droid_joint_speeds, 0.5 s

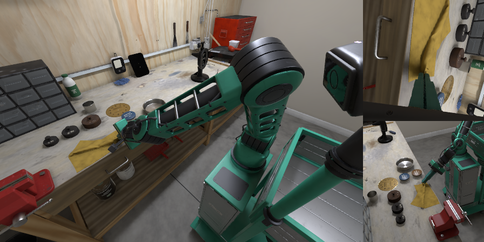R joints -91 31 -43 112 19 12 -43, 772 383 28, 76 3 -65, 65 2 76, 2. Camera 217 508 556, 52 -54 -67, -72 -69 0

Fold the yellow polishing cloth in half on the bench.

[0.00, 0.00, 0.00, 0.00, 0.00, 0.00, 0.00, 0.78]
